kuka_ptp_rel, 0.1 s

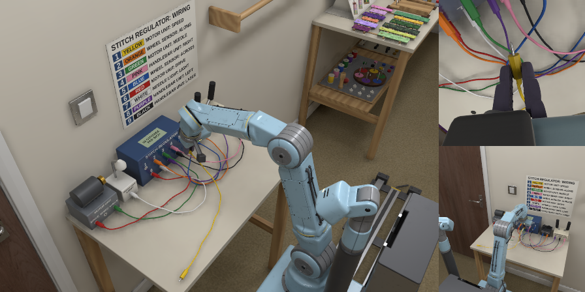R joints 4 14 6 90 -27 72 -1, 570 -10 982, 27 -8 -96, -26 -97 1, 11. Torso joints 310. Base. Camera -134 749 1939, 44 -59 -67, -80 -59 -1

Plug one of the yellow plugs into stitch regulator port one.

PTP_REL {A1 -1.38, A2 0.84, A3 0.89, A4 -0.67, A5 -0.34, A6 -0.07, A7 -0.33}
GRIP(0.0)
